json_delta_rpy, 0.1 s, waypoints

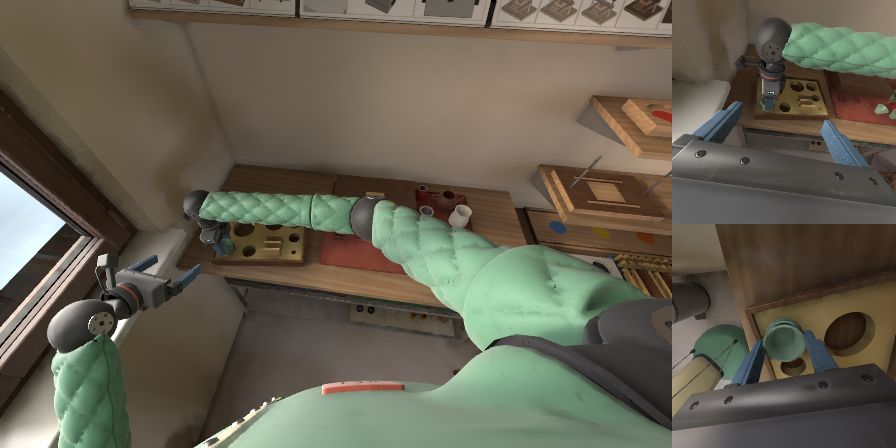R 727 250 74, 1 0 -100, 97 -24 1, 55. L 532 297 286, 78 -37 -50, -43 -90 0, 110. Base. Head -13 52. Camera 134 -12 866, 59 -14 -79, -22 -97 0

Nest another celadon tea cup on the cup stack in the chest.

{"right": {"position": {"x": -0.2, "y": 0.2, "z": -1.8}, "rotation": {"roll": 0.2, "pitch": 0.2, "yaw": -0.1}, "grip": 0.47}, "left": {"position": {"x": 0.1, "y": -0.2, "z": 0.0}, "rotation": {"roll": 0.1, "pitch": 0.0, "yaw": 0.1}}, "base": {"forward": 0.0, "left": 0.1, "turn_left": 0.0}, "head": {"pan": 0.1, "tilt": 0.0}}
